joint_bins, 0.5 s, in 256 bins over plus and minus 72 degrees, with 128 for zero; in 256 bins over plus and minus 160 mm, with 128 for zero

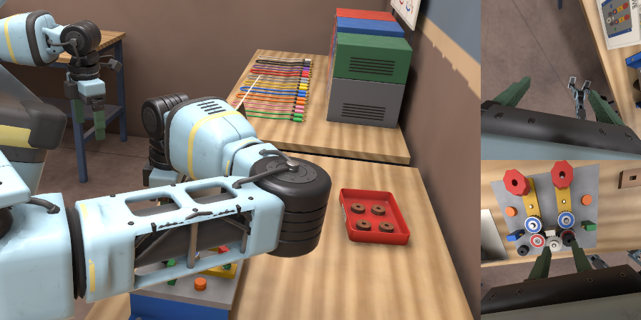R joints 108 15 -89 106 87 -92 134, 404 -1 157, 0 -1 -100, -68 -73 0, 38. L joints 114 75 -86 117 -87 95 -137, 411 381 208, 0 0 -100, 0 -100 0, 110. Torso joints 445. Base. Camera 29 -636 654, 58 68 -45, 78 -62 6

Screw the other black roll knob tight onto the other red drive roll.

130 114 126 106 129 129 23 89 128 128 128 128 128 128 128 255 127 128 128 128
